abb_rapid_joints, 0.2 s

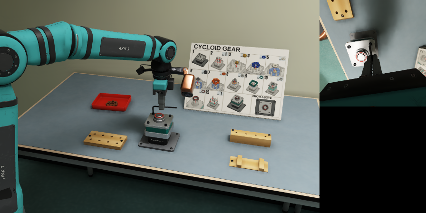R joints 38 6 101 0 72 53, 577 -396 136, 0 0 -100, 100 -2 0, 4. Camera -499 -557 749, 86 14 -49, 15 -99 -1
MoveAbsJ [37.5,6.2,101.2,0.1,72.2,53.4], vmax, fine, tool0;
g_MoveTo 4.1;

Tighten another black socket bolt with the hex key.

MoveAbsJ [37.6,6.2,100.8,0.1,72.9,53.3], vmax, fine, tool0;
g_MoveTo 0.5;
